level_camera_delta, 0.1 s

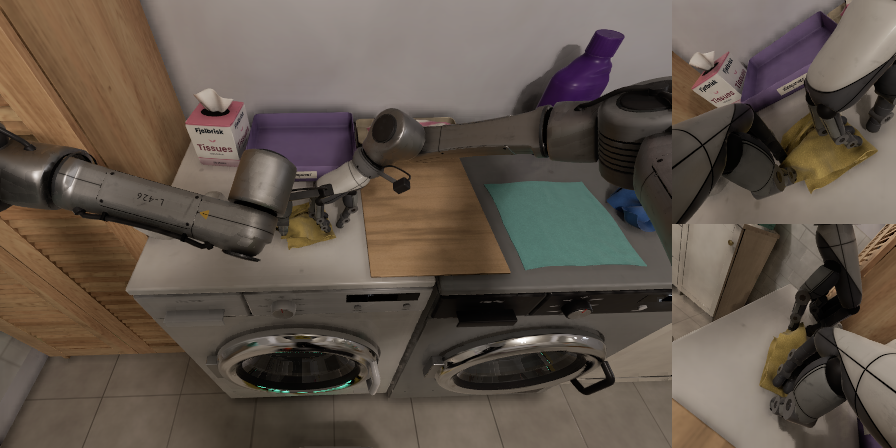R -6 532 463, -4 100 -1, -99 -4 -15, 12, tips 16 37 134, 25 64 136, 6 65 136, -11 65 131. L -110 503 429, 2 100 -4, 30 -5 -95, 0, tips 17 -43 133, 18 -60 134, 7 -48 68, -11 -47 60. Base. Head 0 49. Camera 549, 0 76 66, 100 0 0

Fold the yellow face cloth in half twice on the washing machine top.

R501502500500500500501t500500500i500500500m500500499r500501500 L504501496500501501500t500490496i502510496m500501500r500500500 B500500500
